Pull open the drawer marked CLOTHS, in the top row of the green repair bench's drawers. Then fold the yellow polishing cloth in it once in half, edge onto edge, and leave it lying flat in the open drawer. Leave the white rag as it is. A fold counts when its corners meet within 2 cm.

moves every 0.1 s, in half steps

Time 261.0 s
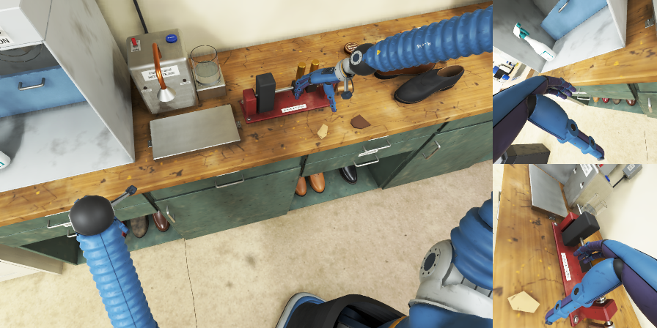C561 R555687418500600500413500550116t515473639i523611642m506611642r489611637e643558339 L392696313500600500587500450116t515527639i523389642m506389642r489388637e444720210

R500496498 L502496498
L514504500506504504500t500497501i500504500m500504500r500504500e496508484
L534516505514510508500t500494502i500507500m500507500r500507500e489516454
L552526507520514512500t500491502i500510500m500510500r500510500e489528432
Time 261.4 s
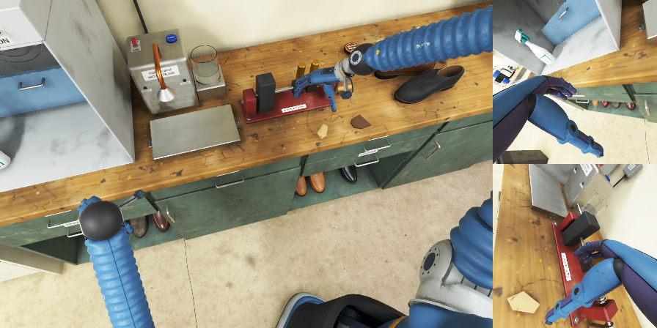C561 R555688418500600500413500550116t515473639i523611642m506611642r489611637e643558339 L397698314496600506584507447113t515522640i523395642m506395642r489394637e443722205

L566530511526518515500t500490501i500510500m500511500r500510500e505548438
R502496496 L574536515528520515500t500491503i500511500m500511500r500511500e525572450
L576538518530520515500t500491501i500511500m500511500r500511500e545588467
L576536518530520517500t500489500i500511500m500510500r500511500e557594473
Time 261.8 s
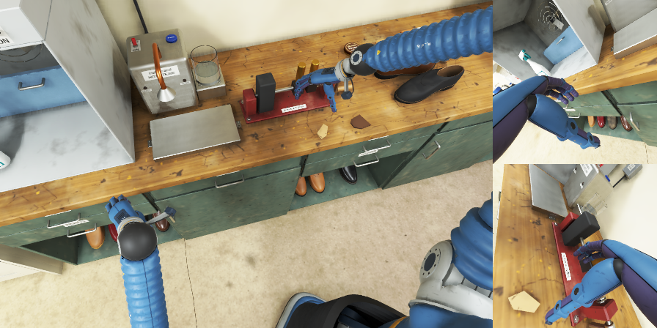C561 R555688418500600500413500550116t515473639i523611642m506611642r489611637e643558339 L411706319486595526574527439086t515510643i523409642m506409642r490408637e447735194

L574536515528520517500t500488500i500511500m500511500r500511500
L574538513528520517500t500496499i500510500m500511500r500511500
L572538513530520517500t500497500i500510500m500511500r500511500
L572538513530520517500t500496498i500511500m500511500r500510500
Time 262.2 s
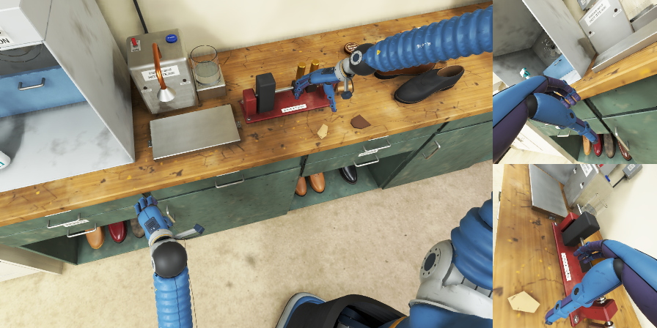C561 R555687418500600500413500550116t515473639i523611642m506611642r489611637e643558339 L426714323480586547560549437067t515504643i523422642m506423642r490422637e458752186

L572538515530520515500t500493499i500511500m500511500r500510500
L572540517528522515500t500494501i500505500m500505500r500505500
L572540517528522517500t500493501i500505500m500505500r500505500
L572538515530520517500t500490501r500503500
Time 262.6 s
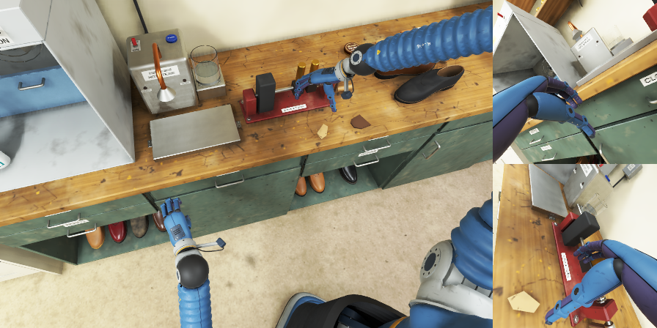C561 R555688418500600500413500550116t515473639i523611642m506611642r489611637e643558339 L442721328479572566544567440049t515495644i523431642m506431642r490430637e469764177

L572540515530520517500t500489501
L570540517530520517500t500498501i500502500m500501500
L570540517530520517500t500492501i499506498m500503499
L570542519530522517500t500498500i500501500m501500500
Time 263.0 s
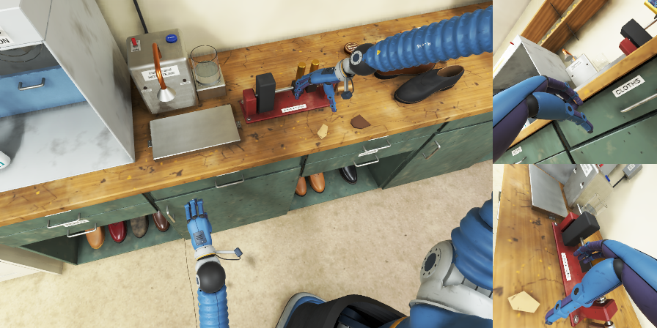C561 R555688418500600500413500550116t515473639i523611642m506611642r489611637e643558339 L457729333482554582526583451036t515486645i522436641m506434642r490432637e482774170

L568542519530522517500i500498500m500499500
L568542521528520517500t500498500i500499501m500499500
L568542523528520517500t500499500i500499500
L563540537528520517500
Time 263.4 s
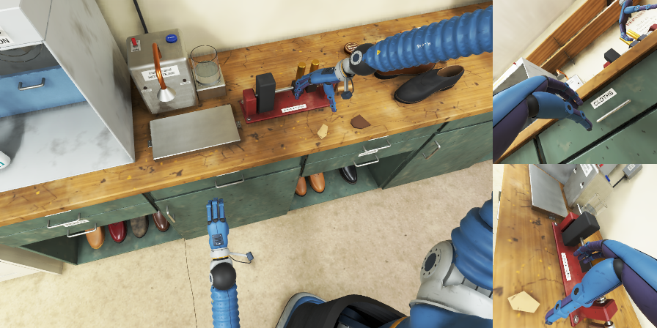C561 R555688418500600500413500550116t515473639i523611642m506611642r489611637e643558339 L471737339490535593509594466035t515484645i523434642m506433642r490432637e490779167

L555538555526518515500
L539532571518512508500
L516522582508506504500
L500510576
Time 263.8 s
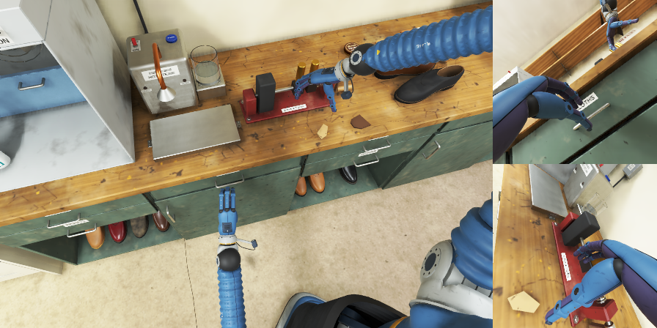C561 R555688418500600500413500550116t515473639i523611642m506611642r489611637e643558339 L478743355495524597501597476036t515485645i523434642m506433642r490432637e494780178

L497504560
L497502544
L499500534
L500500520
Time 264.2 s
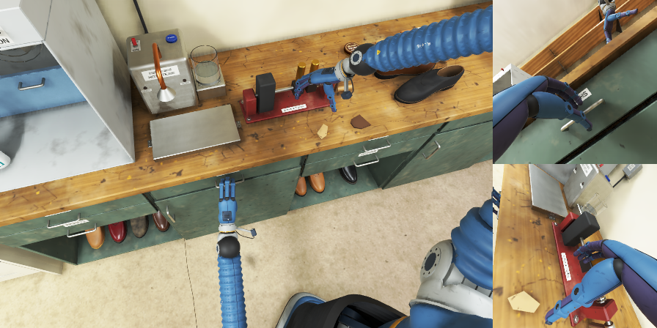C561 R555688418500600500413500550116t515473639i523611642m506611642r489611637e643558339 L478745364495524597501597476036t515485645i523434642m506433642r490432637e494778189

hold
hold
Lt500499500i500501501m500501501r500502500
Lt500496500i500504501m500504501r500505500
Lm500505500
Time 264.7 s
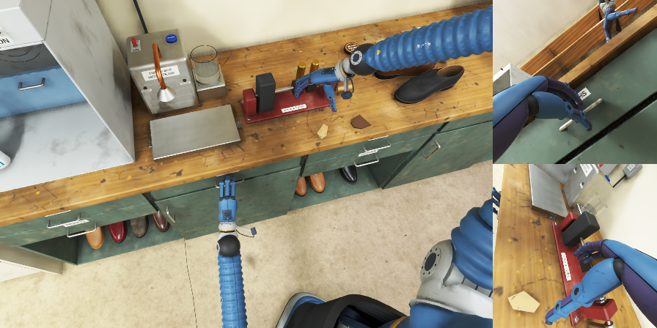C561 R555688418500600500413500550116t515473639i523611642m506611642r489611637e643558339 L478745365495524597501597476034t515483645i523435643m506435643r490434637e494778190

Lt500496500i500506500m500506500r500505500
Lt500496500i500506500m500506500r500505500
Lt500496500i500506500m500505500r500505500
Lt499496500i500506500m500506500r500505500
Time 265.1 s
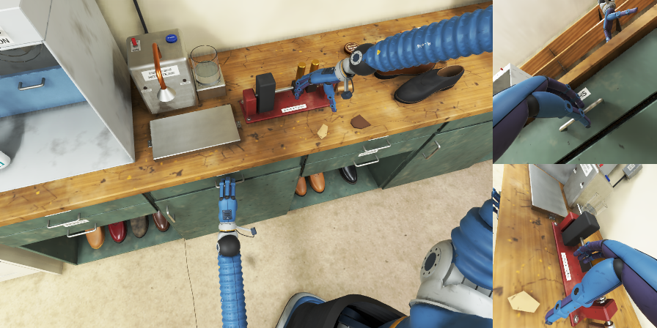C561 R555688418500600500413500550116t515473639i523611642m506611642r489611637e643558339 L478745365495524597501597476021t515478645i523442643m506442642r490441637e494778190

Lt499496500i500506500m500506500r500505500
Lt500496500i500506500m500506500r500505500
Lt500496499i500506499m500506499r500505500
Lt500501500i500506500m500506500r500505500
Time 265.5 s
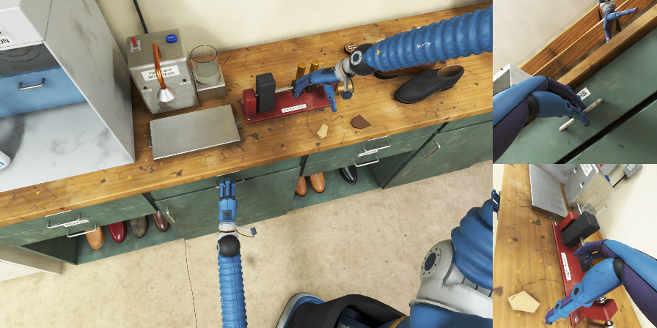C561 R555688418500600500413500550116t515473639i523611642m506611642r489611637e643558339 L478745365495524597501597476011t515475645i523449643m506449642r490446637e494778190

Li500505500m500505500r500505500
Lt500491500i499505497m500501499r500507500
Lt501479499i498508495m500502497
Lt502472497i497511493m500503496
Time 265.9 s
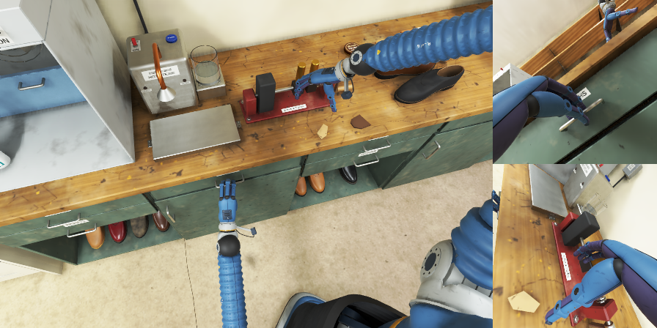C561 R555688418500600500413500550116t515473639i523611642m506611642r489611637e643558339 L478745365495524597501597476006t515473644i523452642m506453642r490454638e494778190

Lt502475498i497512494m500505497r500504498
Lt502475497i497514493m499506497r500505497
hold
hold
Lm500506498
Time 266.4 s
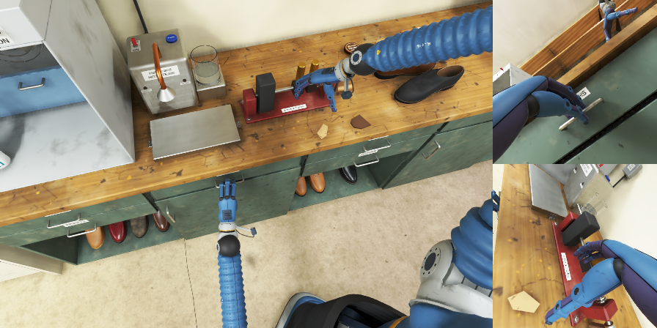C561 R555688418500600500413500550116t515473639i523611642m506611642r489611637e643558339 L478745365495524597501597476004t515472644i524451642m506453642r489454638e494778190

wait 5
L502490496
L502488494
hold
hold
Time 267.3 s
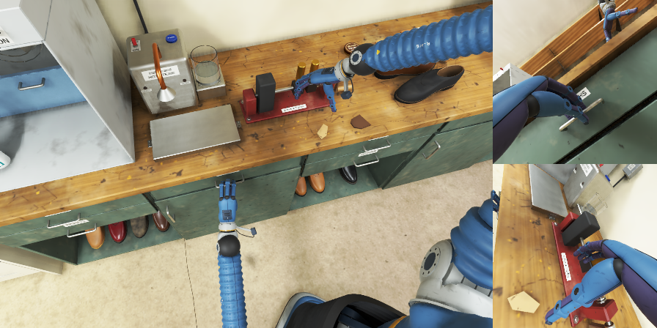C561 R555688418500600500413500550116t515473639i523611642m506611642r489611637e643558339 L478745365495524597501597476004t515472644i524452642m506454642r489454638e494778189

L507488472
L513490448
L520490422
L524490404
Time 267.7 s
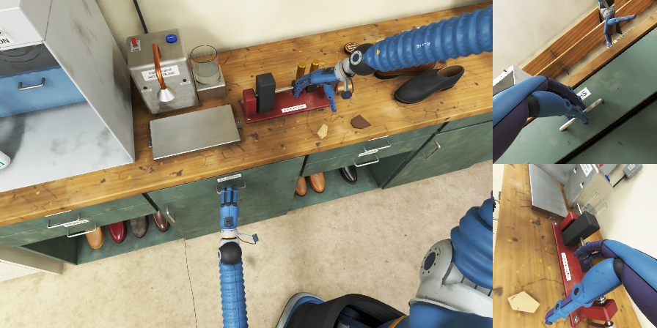C561 R555688418500600500413500550116t515473639i523611642m506611642r489611637e643558339 L480745356495525597501597476004t515472644i524452642m506454642r489454638e495780181

L528490397
L528492395
L526500399t502477497i497510496m500506498r501500500
L526504401t502478497i497511496
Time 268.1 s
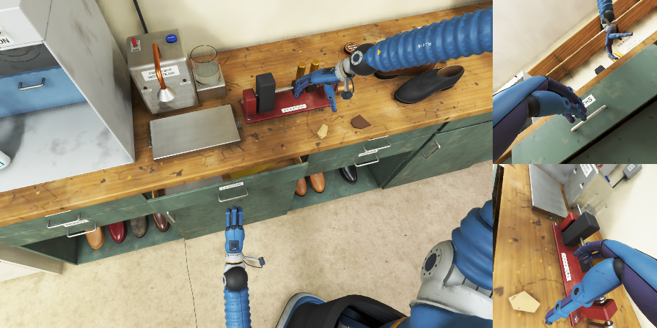C561 R555687418500600500413500550116t515473639i523611642m506611642r489611637e643558339 L485744335495524597501597476000t514464644i523456640m506456641r490458636e499783161

L528500401
L528498401t502478497i497512495
L526498401t502478496
L526498401
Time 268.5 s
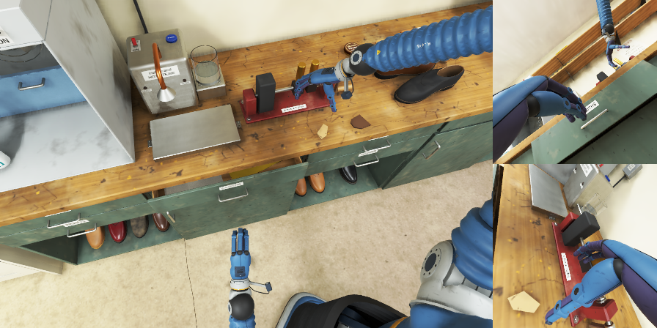C561 R555688418500600500413500550116t515473639i523611642m506611642r489611637e643558339 L490744317495524597501597476000t514463644i522456642m506456642r490457636e504784140

L526498401
L526498405i498512494
L522498420
L517498440t503477496
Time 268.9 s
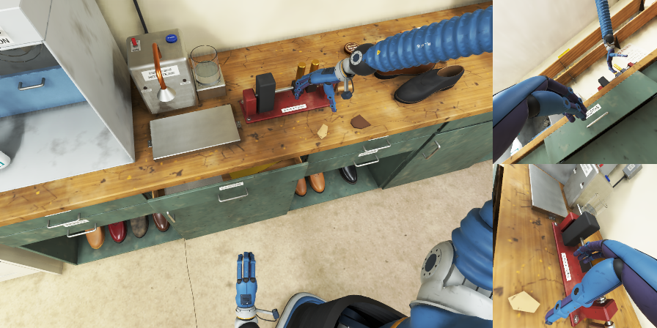C561 R555687418500600500413500550116t515473639i523611642m506611642r489611637e643558339 L496744295495524597501597476000t514463644i523457641m506456642r490457636e510781120

L511498458
L507496470t502480497i496509495
L504498484t502482498i497508496m499505497
Lt502480497i497510495
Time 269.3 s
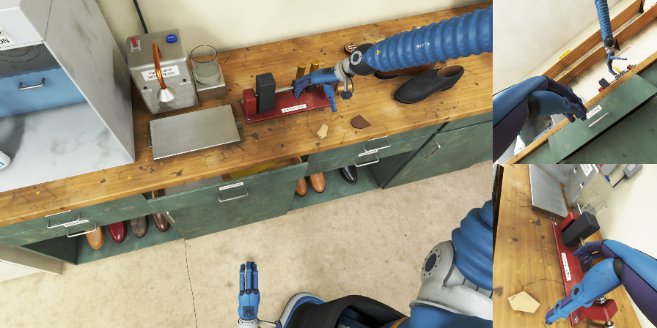C561 R555688418500600500413500550116t515473639i523611642m506611642r489611637e643558340 L498744288495524597501597476000t514463644i523456642m506456642r490457636e513779114

Lt503477496i497512494m500506496
hold
hold
Lm499507497
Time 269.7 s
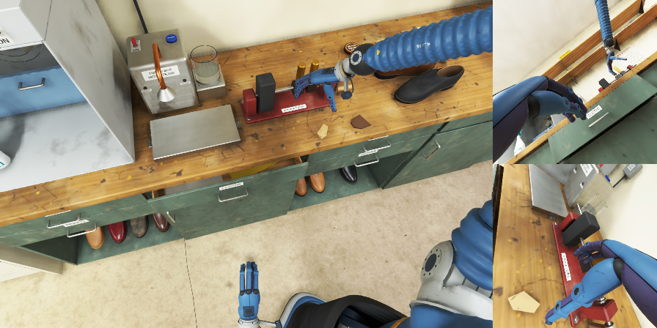C561 R555688418500600500413500550116t515473639i523611642m506611642r489611637e643558340 L498744288495524597501597476000t514462643i523456641m507455642r490457636e513779114

Li496511495
L500500498t503479497
Lt503479497
Lt503478496i497512493
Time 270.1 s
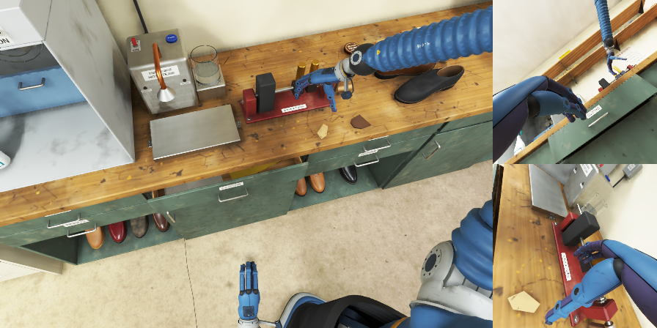C561 R555688418500600500413500550116t515473639i523611642m506611642r489611637e643558339 L498744288495524597501597476000t514462644i522455642m506455642r490457636e513779114

hold
hold
L496496524t503481497i499510495m500505497r499498500
L489498554502498500500t502497500i501498498m500495499r499490501
L482498578504496500500t502513501i501486500m500490500r500487501
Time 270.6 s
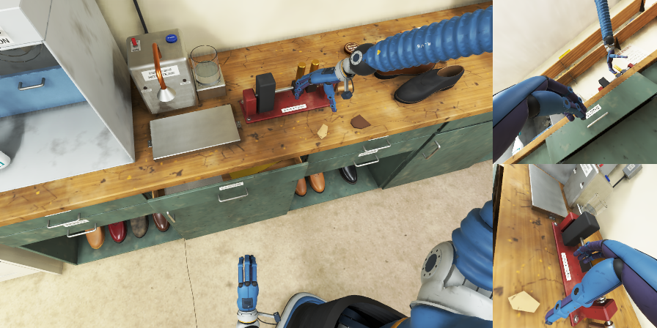C561 R555687418500600500413500550116t515473639i523611642m506611642r489611637e643558339 L496744294495524597501597476000t514462643i523455641m506454642r489454636e512781120

L478498588506494500500t501520501i501484501m500485501r500483501
L476496594506494500500i501486502m501486501
L478496596504494500500i500492501r500492500
L478498596504494502500m500496500
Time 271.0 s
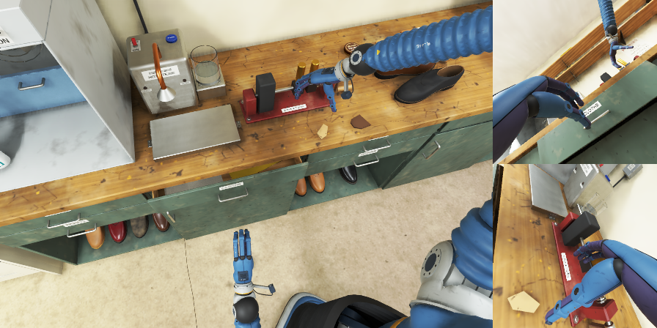C561 R555688418500600500413500550116t515473639i523611642m506611642r489611637e643558339 L491744316490520598502598481029t515481644i523437642m506437642r490436637e513787141

L478498594504494502500
L478498594504494500500
L478496592504494500500
L480496584504494500500
